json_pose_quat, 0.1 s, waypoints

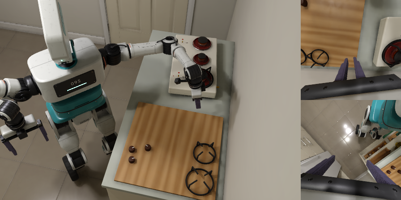R 330 -292 283, 0 0 -100, 0 100 0, 128. L 448 530 163, 10 18 -98, -87 50 0, 22. Base. Camera 1138 -163 1452, -52 30 -80, 50 87 0
{"right": {"position": [0.330, -0.292, 0.283], "rotation": [0.000, 0.000, 1.000, 0.000], "gripper": 0.128}, "left": {"position": [0.448, 0.530, 0.163], "rotation": [0.087, -0.498, 0.861, 0.053], "gripper": 0.022}, "base": [0.000, 0.000, 0.000]}

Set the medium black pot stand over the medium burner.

{"right": {"position": [0.329, -0.292, 0.283]}, "left": {"position": [0.529, 0.473, 0.153], "rotation": [0.146, -0.342, 0.927, 0.051]}}
